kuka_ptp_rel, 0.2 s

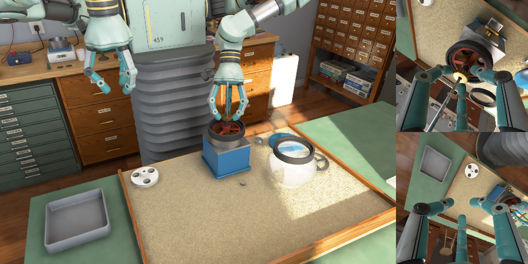R joints 110 40 -89 95 -119 128 97, 498 -223 1137, 0 0 -100, -5 100 0, 36, tips 0 -26 147, 22 13 147, -22 13 147. L joints 110 29 -120 132 -140 68 -112, 452 67 971, 41 -22 -88, -78 41 -47, 38, tips 0 27 147, 24 -14 147, -23 -13 146. Torso joints 380. Base. Camera 1120 -246 1393, -80 26 -55, 33 94 -3

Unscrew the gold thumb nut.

R: GRIP(36.0)
L: PTP_REL {A1 -0.01, A2 -0.25, A3 0.06, A4 -0.05, A5 -0.05, A6 0.34, A7 0.36}
L: GRIP(21.1)
L: SET_thumb({thumb_x 0.0, thumb_y -12.1, thumb_z 0.0})
L: SET_index({index_x -11.1, index_y 7.0, index_z 0.0})
L: SET_middle({middle_x 9.0, middle_y 5.1, middle_z 1.1})
